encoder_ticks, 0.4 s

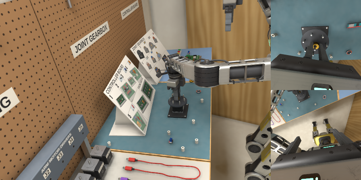R joints 152 3 -99 80 -29 98 -105, 274 53 440, 0 0 -100, 0 -100 0, 110. L joints 95 28 -103 82 96 -80 -135, 506 130 93, -1 0 -100, -13 -99 0, 19. Torso joints 441. Base. Camera 211 1042 728, 44 -75 -50, -90 -41 -18
3775,2083,919,2953,1723,3158,858,110,3128,2367,873,2984,3141,1138,517,19,441,0,0,2048

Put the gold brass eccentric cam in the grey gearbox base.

3775,2083,919,2952,1723,3158,858,110,3117,2365,870,2981,3134,1147,517,0,441,0,0,2048
